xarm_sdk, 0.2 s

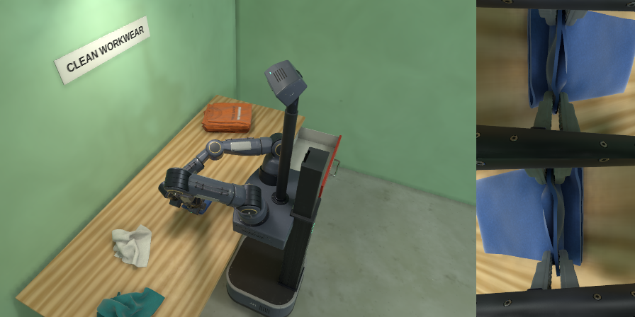R 472 135 839, -6 -47 -88, -4 88 -47, 10. L 367 134 839, 7 -47 -88, -3 -88 47, 8. Base. Camera -270 1014 2184, 31 -66 -68, -91 -42 -1
right.set_servo_cartesian([472.1, 134.8, 838.8, -152.0, -4.1, -179.6])
right.set_gripper_position(76)
left.set_servo_cartesian([367.5, 133.9, 838.8, 152.0, -4.0, 0.5])
left.set_gripper_position(64)
base.move(0.0, 0.0, 0.0)

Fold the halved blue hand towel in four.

right.set_servo_cartesian([472.2, 135.5, 839.9, -152.0, -4.2, -179.6])
right.set_gripper_position(189)
left.set_servo_cartesian([367.3, 135.5, 840.1, 151.9, -3.9, 0.5])
left.set_gripper_position(183)
base.move(0.2, 0.0, 0.0)
